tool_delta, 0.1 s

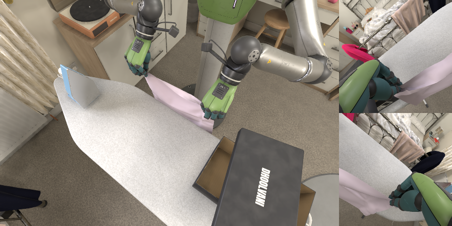R -109 529 449, 3 100 5, -59 6 -80, 0, tips 14 41 126, 22 49 125, 3 49 127, -12 47 122, -27 49 109. L 117 533 283, 2 100 4, 60 -4 80, 0, tips 13 -43 124, 23 -48 125, 3 -50 126, -13 -47 122, -27 -49 109. Camera 1588, -2 89 46, 100 2 0

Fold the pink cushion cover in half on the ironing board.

R500500500500500500500t503520493i498490496m501494497r500501500l500500500 Lt503486495i498509497m501505497l500499500
